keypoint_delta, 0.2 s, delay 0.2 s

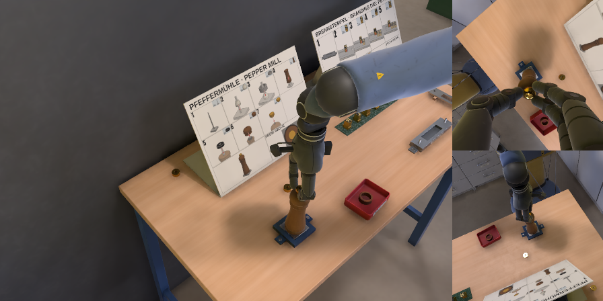R 172 844 661, 0 100 -1, -3 1 100, 15, tips 0 -20 176, 15 18 178, -15 18 178. Base. Camera 1034, -1 73 68, 100 1 0

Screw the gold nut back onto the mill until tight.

R499501499492501518506500487t500525487i500481491m500481491 B500500500
